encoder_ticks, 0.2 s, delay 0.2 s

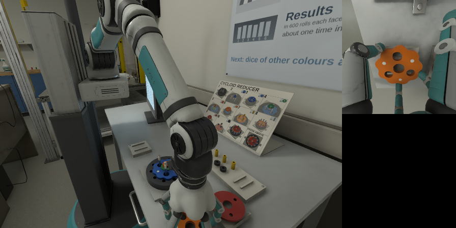R joints 71 63 75 0 42 -27, 269 -600 35, 0 0 -100, 73 -69 0, 99, tips 0 -61 147, 113 -37 129, 33 45 147, -33 45 147, -111 -36 131. Torso joints 671. Base. Camera 162 -835 436, 25 90 -37, 96 -28 -3
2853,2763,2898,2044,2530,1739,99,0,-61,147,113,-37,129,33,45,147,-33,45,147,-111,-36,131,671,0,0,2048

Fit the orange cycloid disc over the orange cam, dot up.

2853,2700,2946,2051,2543,1724,82,0,-35,142,103,-34,138,18,26,141,-19,25,142,-103,-34,138,671,0,0,2048
